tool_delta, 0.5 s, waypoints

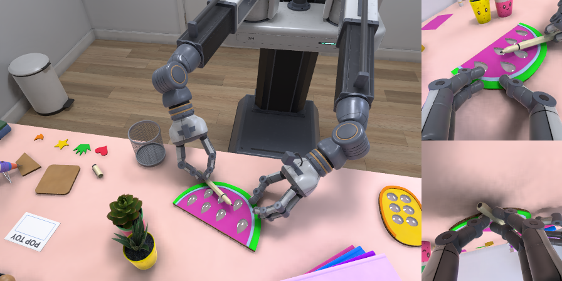R -40 578 418, 29 76 -58, 96 -21 20, 0, tips 0 -11 146, 12 8 148, -12 4 146. L 88 581 328, -80 49 -34, -25 24 94, 21, tips 0 20 146, 12 -18 147, -12 -19 147. Camera 606, -3 74 67, 100 4 0

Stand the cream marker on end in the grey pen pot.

R501499499500500500500t500503499i500494497m500500500 L496500502500499501502t500501500i500500500m500500500
